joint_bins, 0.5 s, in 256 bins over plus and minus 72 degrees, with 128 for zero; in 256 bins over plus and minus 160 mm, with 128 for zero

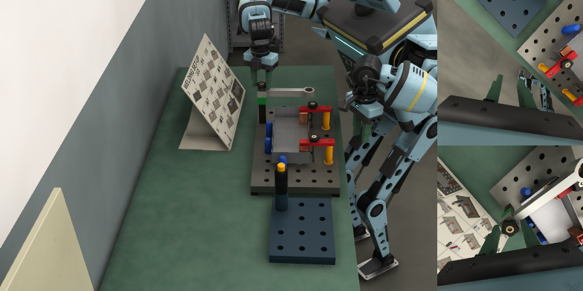R joints 138 23 -99 98 -70 86 38, 478 -65 201, 1 1 -100, -57 82 1, 43. L joints 131 77 -79 117 104 -110 42, 391 399 237, 1 0 -100, 0 -100 0, 31. Torso joints 408. Base. Camera 1217 1446 1165, -28 -76 -59, -92 39 -7

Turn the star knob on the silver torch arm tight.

121 128 137 127 123 136 31 101 128 128 128 128 128 128 128 73 127 128 128 128
